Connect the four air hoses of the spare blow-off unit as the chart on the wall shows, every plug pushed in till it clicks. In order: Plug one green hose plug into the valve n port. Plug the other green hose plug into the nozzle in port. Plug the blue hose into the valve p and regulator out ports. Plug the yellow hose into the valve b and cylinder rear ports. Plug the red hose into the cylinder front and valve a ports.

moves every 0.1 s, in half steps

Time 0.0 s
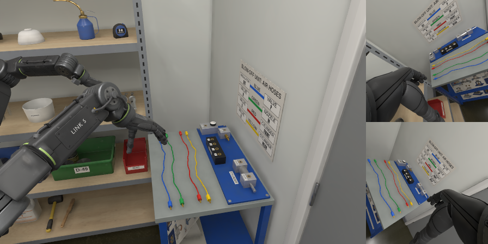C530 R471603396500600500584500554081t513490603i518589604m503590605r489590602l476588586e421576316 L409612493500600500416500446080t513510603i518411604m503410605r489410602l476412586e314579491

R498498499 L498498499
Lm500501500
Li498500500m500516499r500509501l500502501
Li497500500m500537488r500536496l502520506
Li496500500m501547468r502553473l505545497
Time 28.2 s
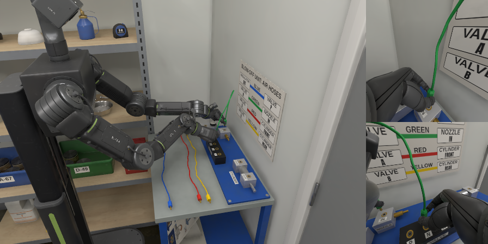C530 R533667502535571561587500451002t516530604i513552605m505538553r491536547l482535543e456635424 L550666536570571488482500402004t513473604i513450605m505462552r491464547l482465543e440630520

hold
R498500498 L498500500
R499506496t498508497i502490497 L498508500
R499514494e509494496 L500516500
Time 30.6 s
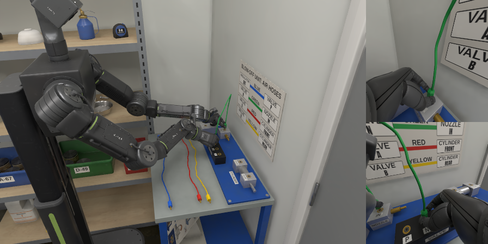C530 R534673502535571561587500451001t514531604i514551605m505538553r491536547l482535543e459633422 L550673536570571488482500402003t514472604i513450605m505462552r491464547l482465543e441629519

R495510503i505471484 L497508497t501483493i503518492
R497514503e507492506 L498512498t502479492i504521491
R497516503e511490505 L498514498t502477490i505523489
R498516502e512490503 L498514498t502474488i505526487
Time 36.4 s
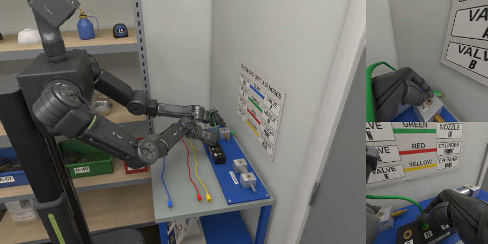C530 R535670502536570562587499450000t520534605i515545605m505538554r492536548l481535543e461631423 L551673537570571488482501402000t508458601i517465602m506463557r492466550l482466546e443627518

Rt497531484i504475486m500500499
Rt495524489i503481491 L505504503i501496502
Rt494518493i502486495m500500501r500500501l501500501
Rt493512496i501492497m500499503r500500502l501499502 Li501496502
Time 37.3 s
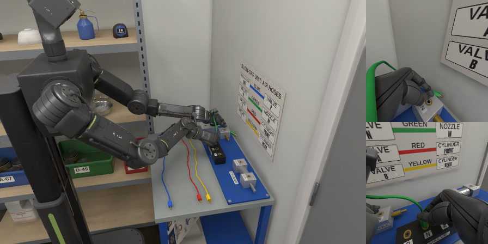C530 R535671502536570562587500450000t522535605i515547606m505537558r492535552l482534546e461631423 L551674537570571488482501402000t508459602i518463603m506463557r492466550l482466546e444626518

R500516500t490488500i498509500m500500504r499500503l500500501
R502506500t490485500i499510500l500500501
R500492498t489486500i499509500r500500502l500500501
R495482495t492491499m500500501l500500501
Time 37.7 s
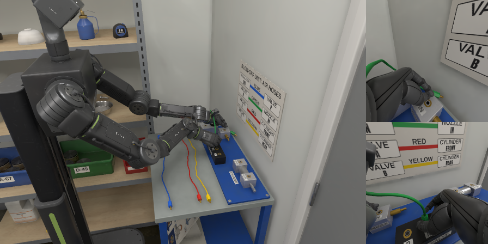C530 R536672502535571561586500450015t513520605i513558605m506537562r492535554l482534547e461631423 L552675538569571488482500402000t508459602i518463603m506463557r492466550l482466546e444627518

Rt497497499i499501500l500500501
Rt501501500r500499501l500500501
R498496500l500500501
Rl500500501
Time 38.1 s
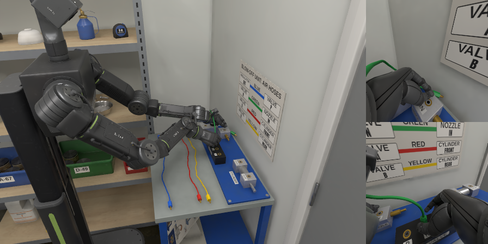C530 R535671502535571561586500450016t512519605i512559606m506537562r492534555l482534549e461631422 L552674537570571488482500402000t508459602i518463603m506463557r492466550l482466546e443627518

R498500500 L498500500
R496502499t500501500l501499501
R494506499
R492508500
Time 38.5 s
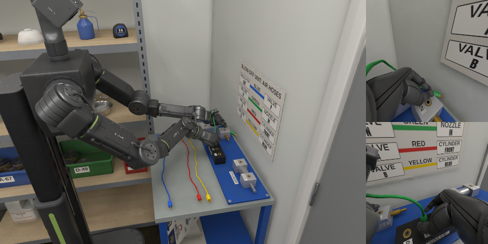C530 R535672502535571561586500450015t513520605i512558606m506537562r492534555l482533550e461631422 L552674537570571488482500402000t508459602i518463603m506463557r492466550l482466546e443627518

R492508500
R494506499
hold
hold
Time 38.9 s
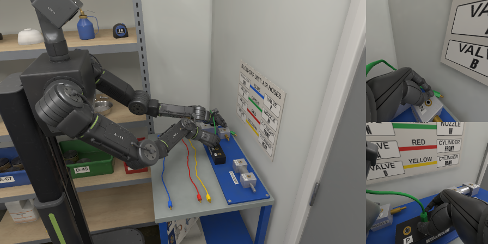C530 R534673502535571561586500450015t513520605i512558606m506537562r492534556l482533550e460632423 L552674537570571488482500402000t508459602i518463603m506463557r492466550l482466546e443627518

Lt501503501
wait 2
R496488499t500501500i500497500
R494476499t500507498i501492498m500500499r500500499
R494470499t500502500i500496500m499500500r500501500
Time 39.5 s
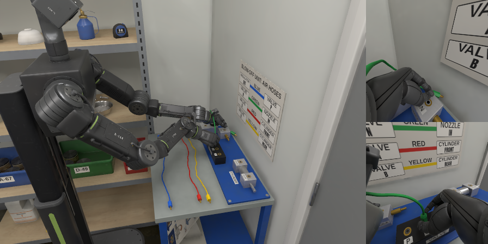C530 R534671502535571561586500450009t513523604i513553605m506536562r492534555l482533550e460632422 L552674537570571488482500402000t508460602i518462603m506464557r492466550l482466546e443627518

R494472499t500504500i501495500r500501500
R496478499m500500501r500500501
R496484499t500503500i500495500
Rt500504500i500495500
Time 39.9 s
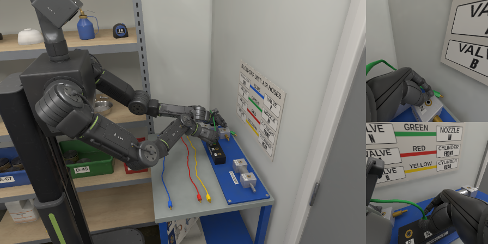C530 R534668502535571561586500450005t513526604i513550606m505536563r492534556l482533550e461632421 L552674537570571488482500402000t508460602i518462603m506464557r492466550l482466546e443627518

Rt500504500
Rt500504500 Lt502502501
R498500498t500503500i500498499
R498502498t501508497i502489496m500500499r500500498
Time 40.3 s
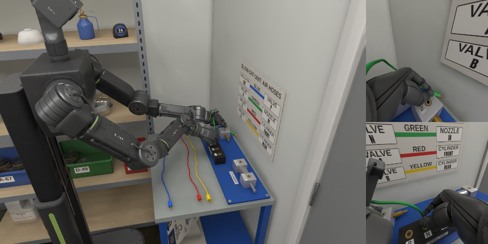C530 R534667502535571561586500450000t513530604i513548606m505536563r492534556l482533550e461632421 L552674537570571488482500402000t508460602i518462603m506464557r492466550l482466546e443627518

R498506498t500501500i500499500m499500500r500500499
R498508500t500506498i501494498m500500499
R500514500t501517493i503483492m500500498r500500498l500500498
R502520498t503527486i506473484m500500497
